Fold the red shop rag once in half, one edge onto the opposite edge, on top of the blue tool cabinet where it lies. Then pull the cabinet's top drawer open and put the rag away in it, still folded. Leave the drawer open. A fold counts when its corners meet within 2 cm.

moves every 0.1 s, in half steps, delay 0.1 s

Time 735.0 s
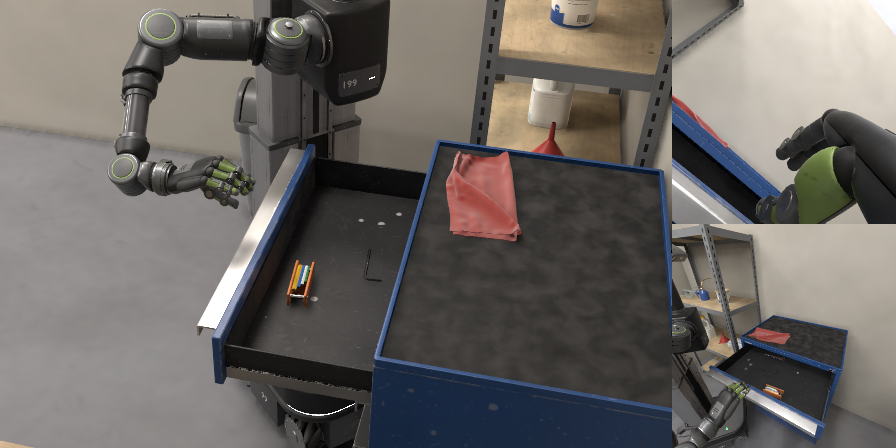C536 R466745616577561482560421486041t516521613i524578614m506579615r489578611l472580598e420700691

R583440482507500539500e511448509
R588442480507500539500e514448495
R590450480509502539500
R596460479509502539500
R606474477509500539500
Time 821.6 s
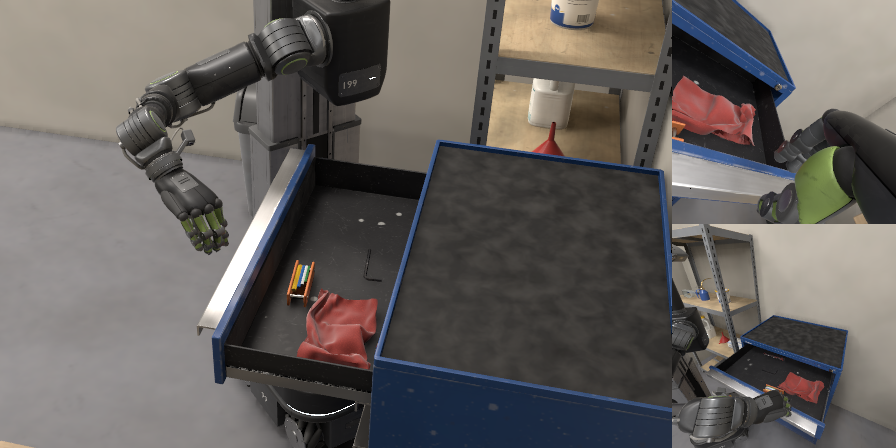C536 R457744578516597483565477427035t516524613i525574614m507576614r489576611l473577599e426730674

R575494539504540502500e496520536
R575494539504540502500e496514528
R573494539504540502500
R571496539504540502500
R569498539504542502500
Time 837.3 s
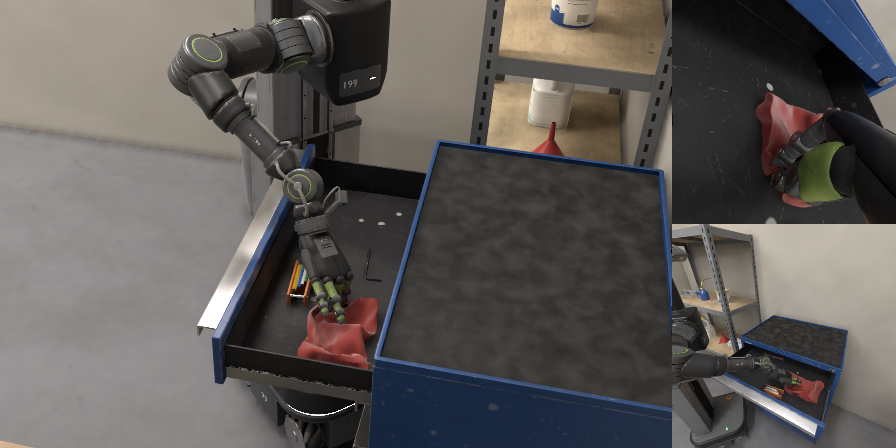C536 R506782581492599493553499415000t518550611i525564613m506562615r482632587l460613577e443699648

R500502502i499491497
Ri499491498
Ri498489497
hold
R500498504i498491497
R500492506
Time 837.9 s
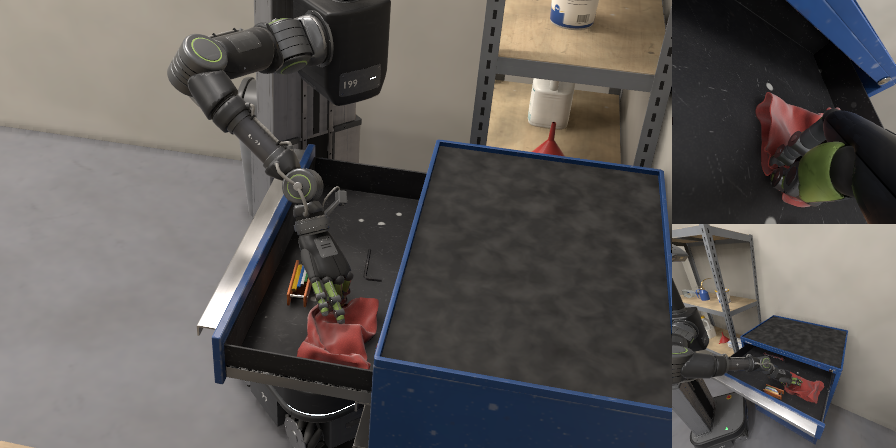C536 R506782581492599493553499415000t518550611i526564613m507562615r482632587l460613577e442699648

R500488506i498489497
R502484506i498487496
R501484508
R502484506i498488496e489508507
R502490506e492508505
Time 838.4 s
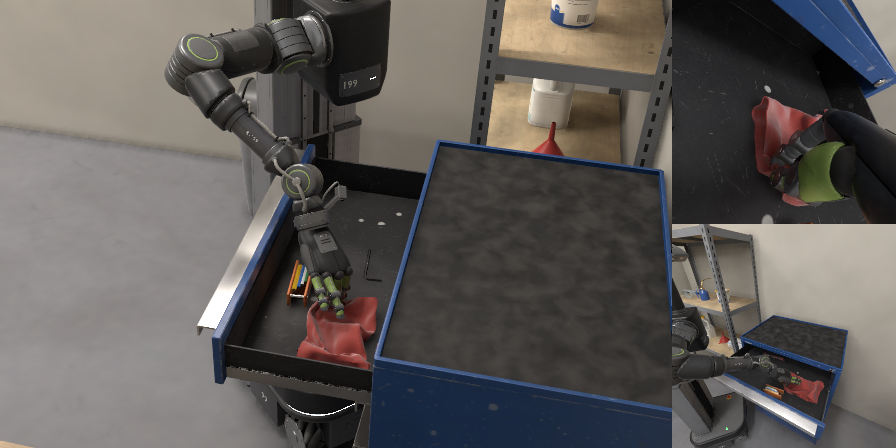C536 R506779582492599494553499415000t518550611i526564613m507562615r482632587l460613577e440700650

Ri498487496e498502502
R502498502
hold
hold
R501498510
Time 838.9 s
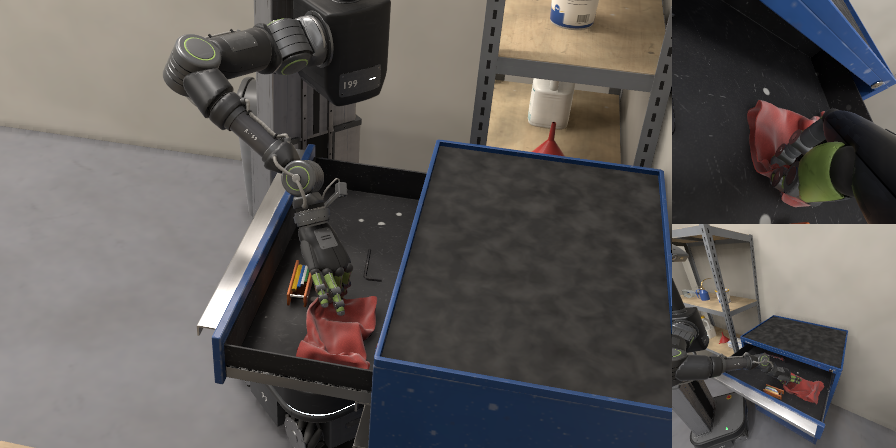C536 R506779583492599494553499415000t518550611i525564613m507562615r482632587l460613577e440700650

R501500518
R502500522
R502500522
R502500522500500502500
R502500522
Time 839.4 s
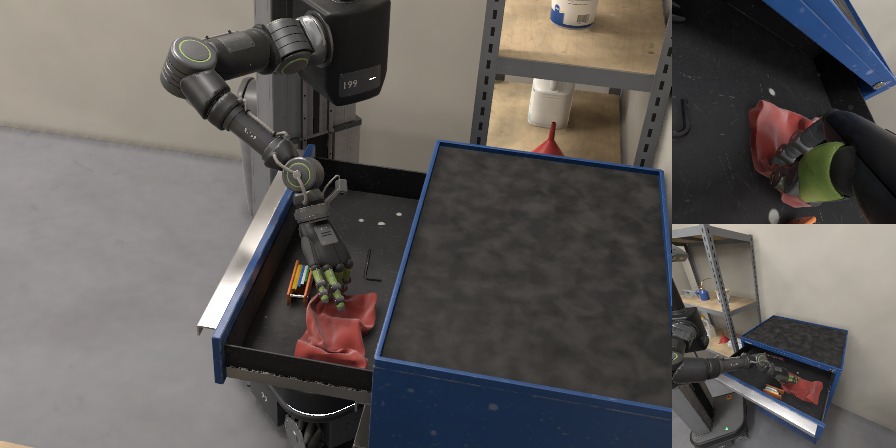C536 R506779587492599494553499415000t518550611i525564613m507562615r482632587l460613577e437703653

R502500522
R502500522
R502500522
R502500522
hold
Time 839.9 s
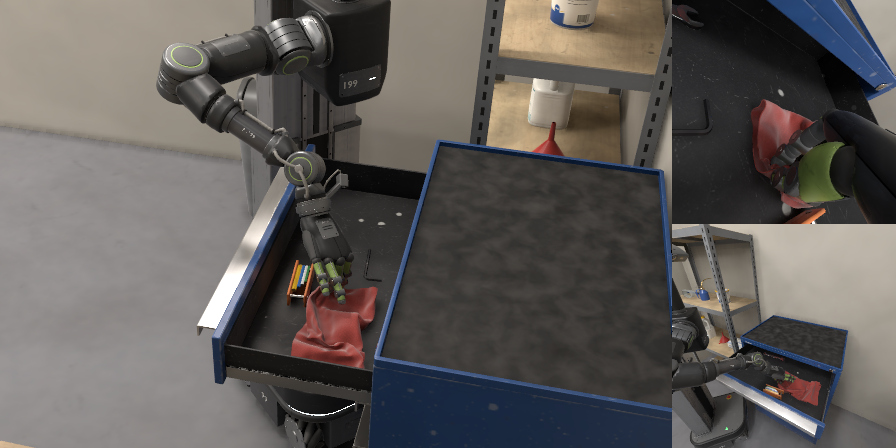C536 R507779592491599494553499415000t518550611i525564613m507562615r482632587l460613577e433709656

R504498506
hold
hold
hold
R500504502
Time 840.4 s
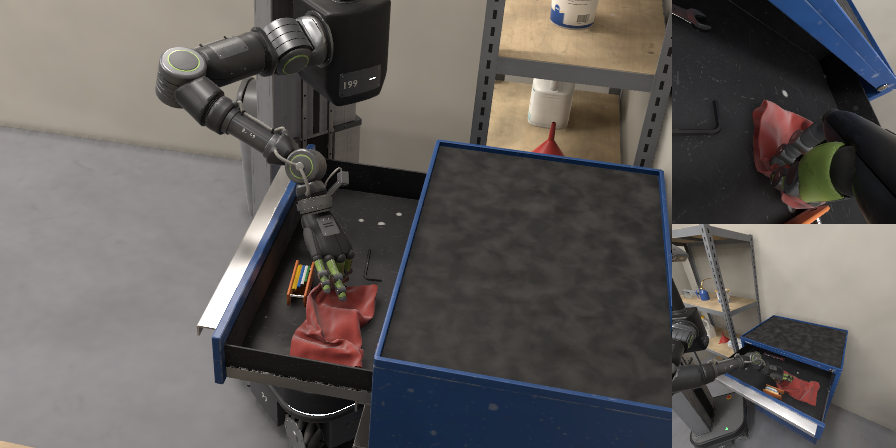C536 R507779593491599494553499415000t518550611i525564613m507562615r482632587l460613577e433709656

R500510500
R500514500
R502512500
hold
R502502500
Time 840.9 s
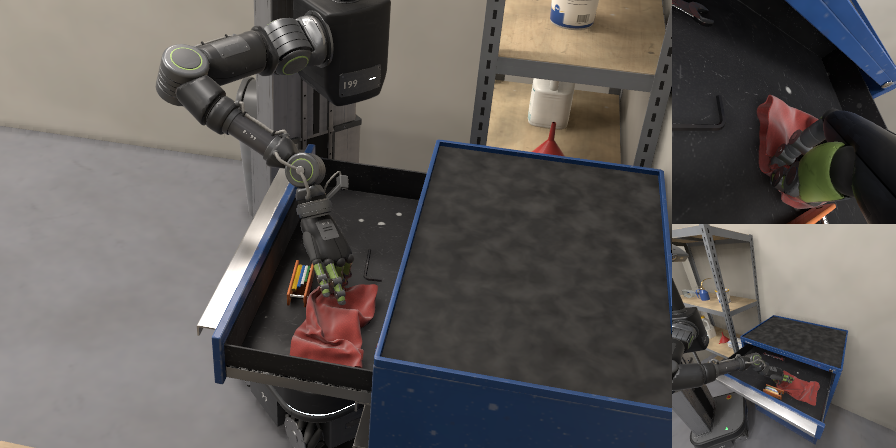C536 R507782593491599494553499415000t518550611i525564613m507562615r482632587l460613577e435707655

hold
hold
hold
Rt500489502i499503501m500507500
hold
Rt500487502
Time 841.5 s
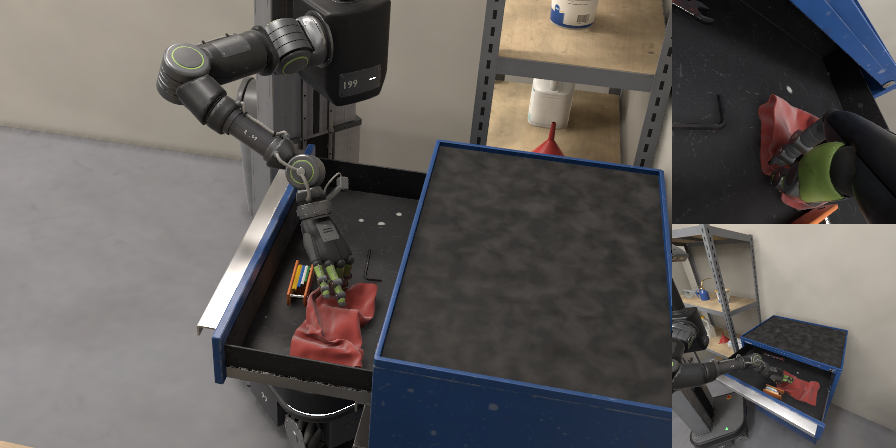C536 R507782593491599494553499415001t518547611i525565613m507564615r482632587l460613577e435706654

Rt498485502i500503501m500503500
Rt498487501
hold
hold
hold
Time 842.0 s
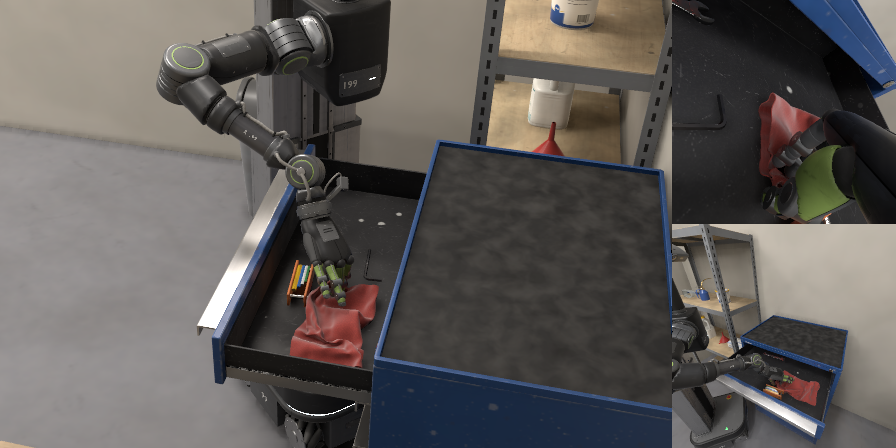C536 R507782593491599494553499415023t516529613i525567613m507569615r482632587l460613577e435706654

Rt500499500
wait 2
R502486502
R502472504
R500464504
R498466506e485548519
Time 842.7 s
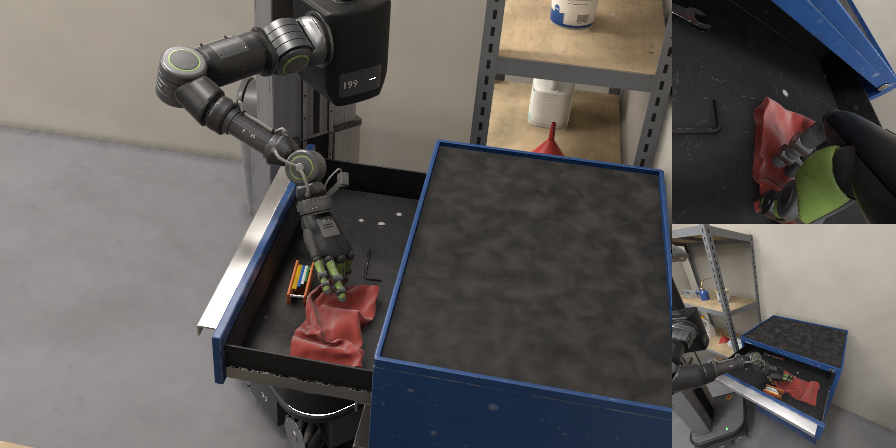C536 R507778593491599494553499415024t516528613i525568613m507569615r482632587l460613577e432711657

R498468506500502500500e487540519
R497472508500504500500e491528515
R497482508496512498500e493524514
R499488510492522497500e495518510
R497496510490530495500e498510506
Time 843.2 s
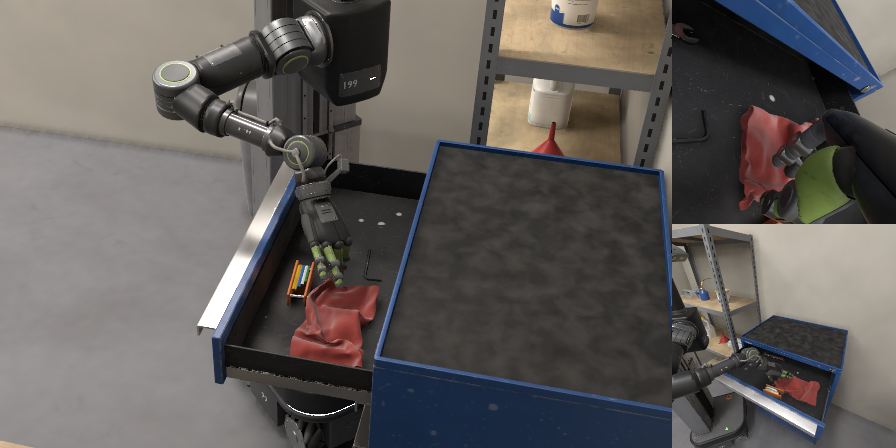C536 R506772594492599492546497411024t516528613i525568613m507569615r482632587l460613577e430719661

R497496512488536495500e500498500
R497498514488538495500e503482492
R497498514488538495500e507470484
R497498514488538495500
R495500514488538495500
